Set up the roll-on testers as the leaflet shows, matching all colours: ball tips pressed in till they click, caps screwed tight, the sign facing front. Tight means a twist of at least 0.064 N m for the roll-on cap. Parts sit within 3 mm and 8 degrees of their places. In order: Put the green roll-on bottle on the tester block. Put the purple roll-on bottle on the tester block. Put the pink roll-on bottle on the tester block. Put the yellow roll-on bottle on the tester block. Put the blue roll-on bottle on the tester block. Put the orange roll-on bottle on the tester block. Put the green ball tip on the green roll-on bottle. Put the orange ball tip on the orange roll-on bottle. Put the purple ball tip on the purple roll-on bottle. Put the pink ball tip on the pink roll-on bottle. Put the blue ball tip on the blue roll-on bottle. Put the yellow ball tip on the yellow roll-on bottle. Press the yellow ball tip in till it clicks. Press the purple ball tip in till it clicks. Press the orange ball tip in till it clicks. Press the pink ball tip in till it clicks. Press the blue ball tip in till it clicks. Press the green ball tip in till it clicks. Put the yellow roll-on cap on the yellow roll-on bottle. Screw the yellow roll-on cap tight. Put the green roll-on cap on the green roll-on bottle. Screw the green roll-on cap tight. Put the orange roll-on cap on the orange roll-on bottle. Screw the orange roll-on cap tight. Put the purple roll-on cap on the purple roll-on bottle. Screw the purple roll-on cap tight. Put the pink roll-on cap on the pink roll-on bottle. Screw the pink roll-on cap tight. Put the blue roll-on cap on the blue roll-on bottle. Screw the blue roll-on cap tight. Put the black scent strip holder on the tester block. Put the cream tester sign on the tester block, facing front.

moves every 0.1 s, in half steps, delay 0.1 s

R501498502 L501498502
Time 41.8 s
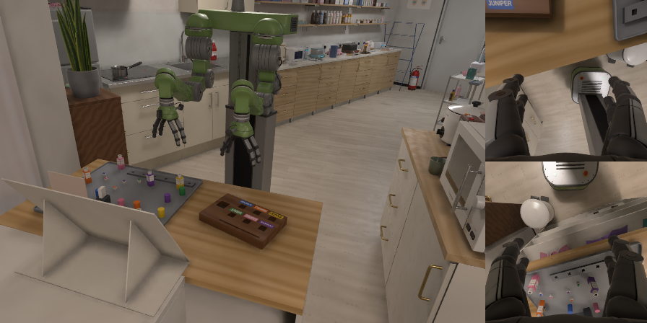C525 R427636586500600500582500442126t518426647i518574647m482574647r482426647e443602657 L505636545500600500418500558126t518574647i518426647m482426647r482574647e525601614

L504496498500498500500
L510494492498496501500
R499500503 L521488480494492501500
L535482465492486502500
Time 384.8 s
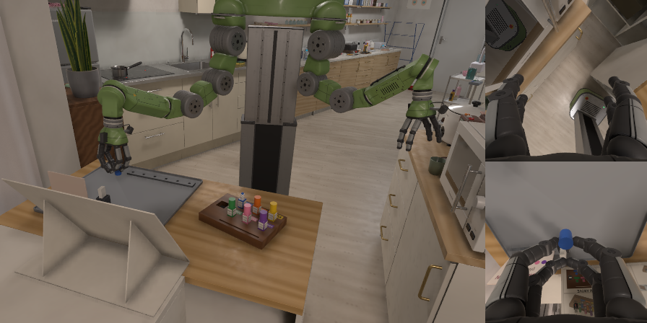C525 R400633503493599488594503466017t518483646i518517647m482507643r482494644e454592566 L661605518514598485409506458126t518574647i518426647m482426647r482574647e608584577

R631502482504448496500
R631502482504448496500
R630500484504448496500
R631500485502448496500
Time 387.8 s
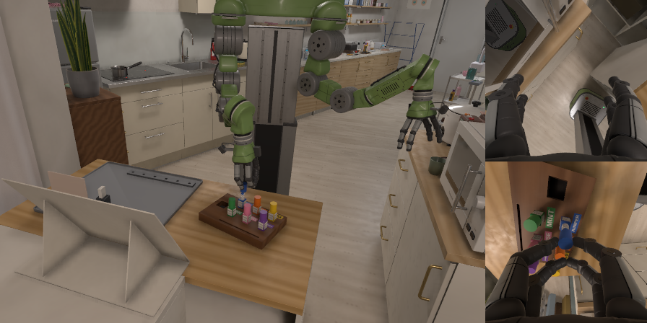C525 R512636490515599496535498594017t518483647i518516646m482507643r482494644e493596566 L661605518514598484409506458126t518574647i518426647m482426647r482574647e608584577

R494522502
R496522504499500499500m500491496
R497520503
R499514501
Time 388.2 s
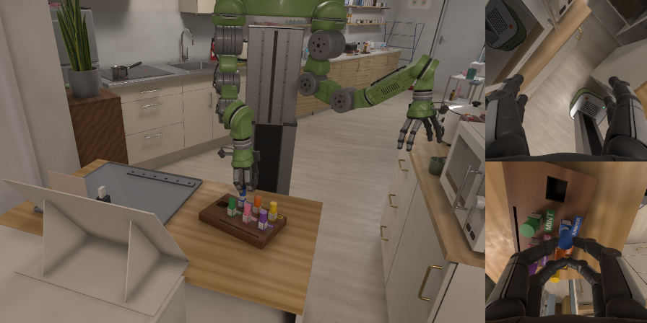C525 R512641491515599496534498594017t518483647i518516646m482506644r482495644e493598568 L661605518514598485409506458126t518574647i518426647m482426647r482574647e608584577

R499506501500504500500
R499502501500508500500
R497502500500520500500
R496502498500534500500
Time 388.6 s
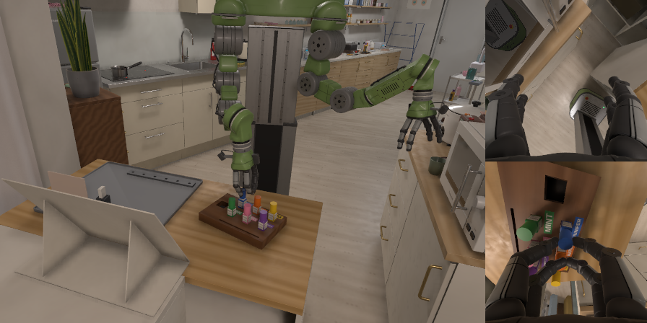C525 R512643490515599495537499593017t518483647i518516646m482506644r482495644e493599568 L661605519514598484409506458126t518574647i518426647m482426647r482574647e608584577

R495502497500554500500
R492502494500574500500
R489502494500592500500
R488502495500602500500
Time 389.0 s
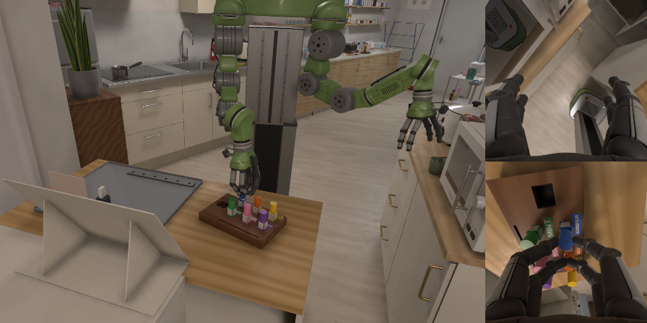C525 R511643489512599490570499571017t518483647i518516646m482506644r482495644e493602569 L661605519514598484409506458126t518574647i518426647m482426647r482574647e608584577

R486502496500606500500
R486502499500606500500
R484502503500606500500
R484502506500606500500
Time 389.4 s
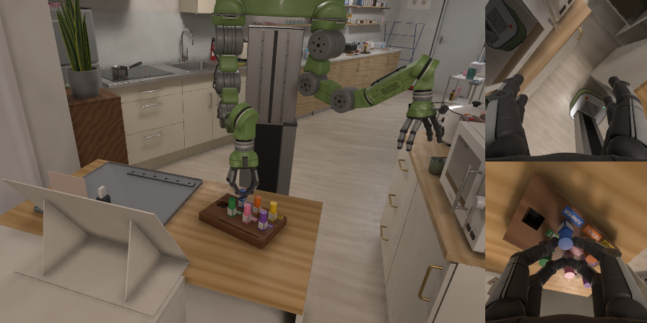C525 R508643488502599484600499502017t518483647i518516646m482506644r482495644e494604570 L661605519514598484409506458126t518574647i518426647m482426647r482574647e608584577

R485502508499606501500
R487502509499604501500
R489502512500606500500
R491502514500606500500
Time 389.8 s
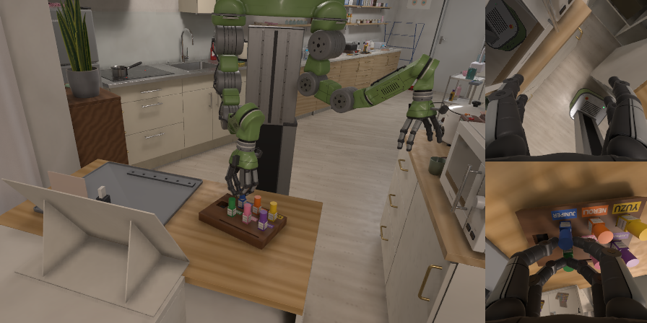C525 R505643489490599488571499430016t518483647i518516646m482506644r482495644e496605569 L661605519514598484409506458126t518574647i518426647m482426647r482574647e608584577

R493502514500606500500
R495502515500604500500
R498502515500604500500
R499502514500604500500
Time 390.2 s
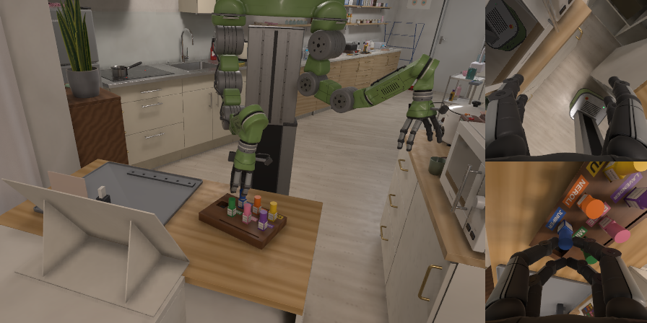C525 R503643492484599499500499400016t518483647i518516646m482506644r482495644e497603565 L661605519514598484409506458126t518574647i518426647m482426647r482574647e608584577

R501502513500590500500
R501500510501568501500
R500500506501538501500
R498502504500514500500
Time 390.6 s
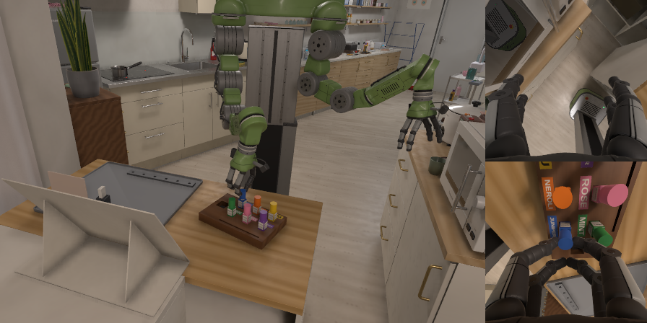C525 R504643495486599509439499421016t518483647i518516646m482506644r482495644e497601562 L662605519514598484409506458126t518574647i518426647m482426647r482574647e608584577

hold
hold
R499500501500496500500t500509497i500487495m500494497r500506497
R497500500500492500500t500503499i500495499m500498499r500502499
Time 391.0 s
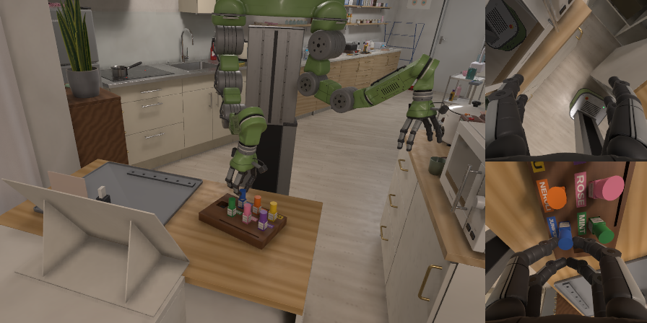C525 R504643495487599510434499425016t518483647i518516646m482506644r482495644e497601562 L661605519514598484409506458126t518574647i518426647m482426647r482574647e608584577

R496502501500490500500t500499500i500501500m500501500r500499500
R496500501500488500500t500499500i500501500m500501500r500499500
R497500500500478500500t500498500i500502500m500502500r500498500
R496496498500466500500t500498500i500502500m500502500r500498500
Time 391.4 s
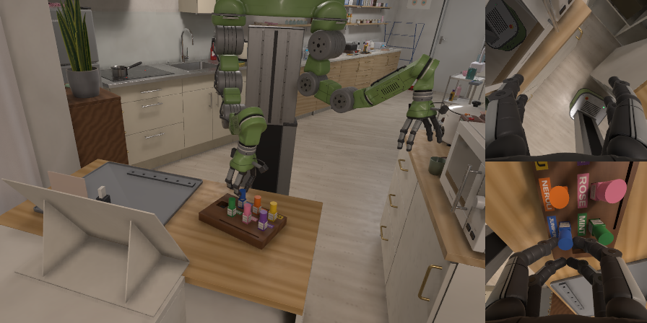C525 R504643495487599509439499421020t518481647i518518647m482508644r482493644e497601562 L661605518514598484409506458126t518574647i518426647m482426647r482574647e608584577

R495494497500444500500t500495500i500505500m500508501r500492501
R495492494500424500500t500494500i500506500m500512502r500487502
R498494491499406499500t500497500i500504500m500512502r500488502
R499498487499394499500r500491502
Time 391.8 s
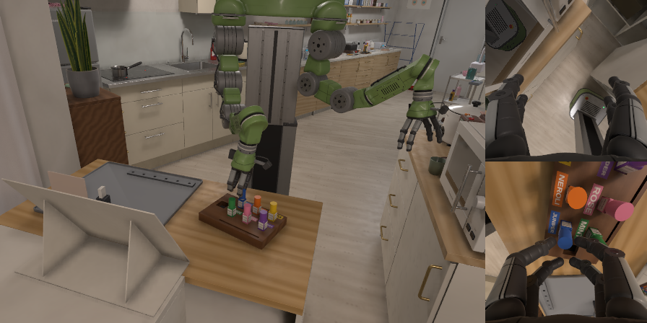C525 R503643493484599503476499403029t518476647i518522647m482514645r482486645e497601564 L661605518514598485409506458126t518574647i518426647m482426647r482574647e608584577

R501500489499390499500m500505501r500495501
R504498489499390499500
R506498489499388499500
R509498492499388499500t500501499
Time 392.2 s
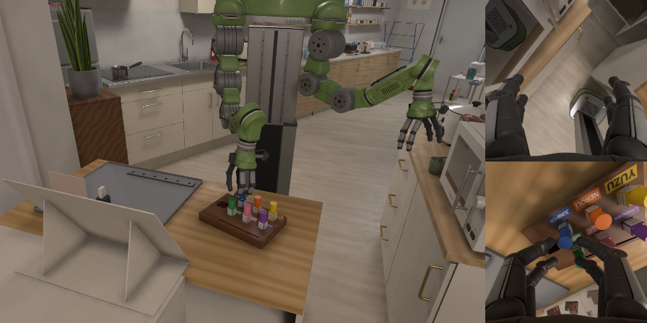C525 R504642490488599491555499417032t518476647i518524647m482523646r482477647e496603568 L661605518514598485409506458126t518574647i518426647m482426647r482574647e608584577

R512498495499388499500
R511498498497388500500
R511500501497388500500
R511500504499388499500
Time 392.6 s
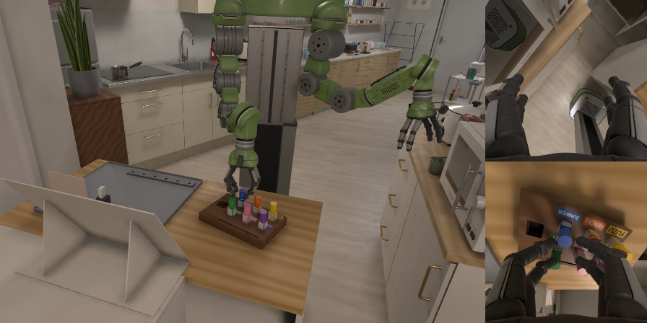C525 R507642488500599484599498487031t518477646i518524647m482523646r482477647e494603570 L661605518514598485409506458126t518574647i518426647m482426647r482574647e608584577

R512498508499388499500
R511498509499388499500
R509498513499388499500
R506498513499388499500
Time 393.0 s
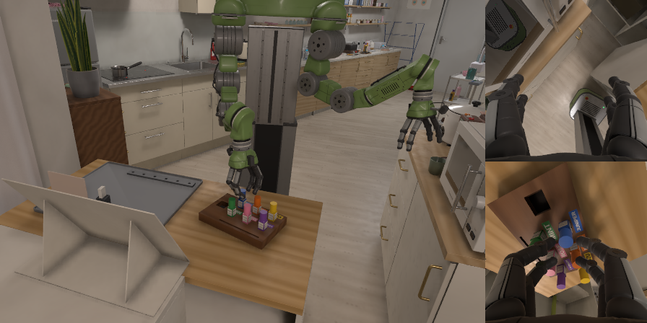C525 R510642489513599489575498566031t518477646i518524647m482523646r482477647e493601569 L661605518514598484409506458126t518574647i518426647m482426647r482574647e608584577

R503498516499388499500
R502498517499388499500
R497498518497388500500
R495498515497386500500
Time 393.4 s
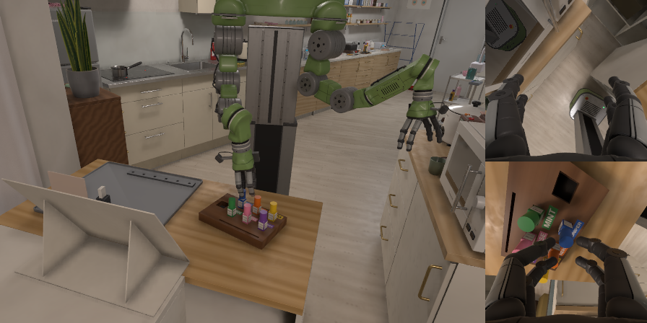C525 R512642492518598502500498600031t518477646i518524647m482523646r482477647e493596566 L661605518514598484409506458126t518574647i518426647m482426647r482574647e608584577

R492500515499388499500
R491502514499392499500
R490504509499412499500
R491502505499436499500
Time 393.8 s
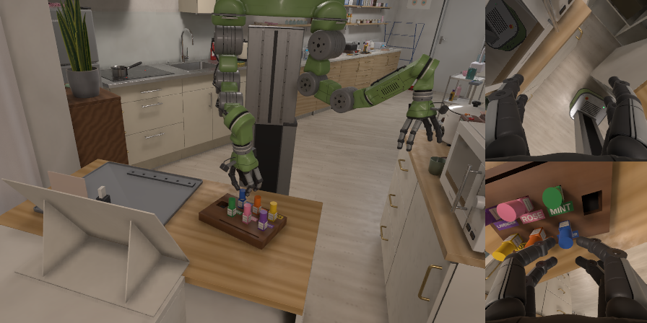C525 R510643495511598514425499567031t518477646i518524647m482523646r482477647e494589563 L661605518514598484409506458126t518574647i518426647m482426647r482574647e608584577

R494500505499466499500
hold
hold
R499500501500500500500
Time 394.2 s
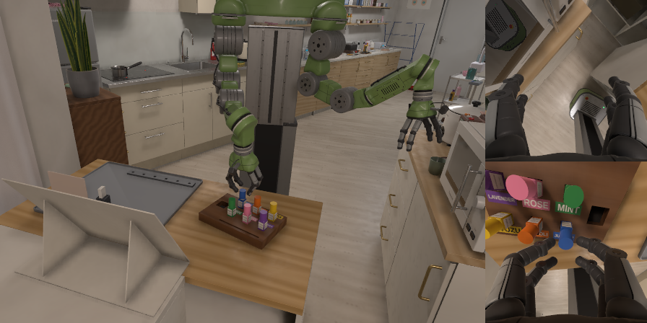C525 R509643496508598516409500542031t518477646i518524647m482523646r482477647e494587563 L661605518514598485409506458126t518574647i518426647m482426647r482574647e608584577

hold
Rt500502500i500497500m500498500r500503500
Rt500504500i500495500m500495500r500505500
Rt500504500i500495500r500505500
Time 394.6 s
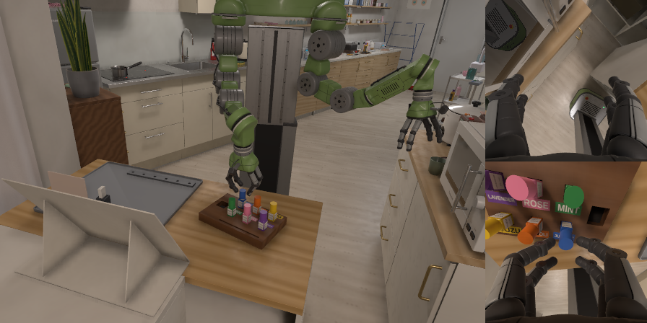C525 R509643496507598516409500542030t518477646i518523647m482523646r482477647e494587562 L661605518514598485409506458126t518574647i518426647m482426647r482574647e608584577

Rt500504500i500495500m500495500r500505500
Rt500504500i500495500m500495500r500505500
Rt500504500i500495500m500495500r500505500
Rt500499500i500499500m500495500r500505500
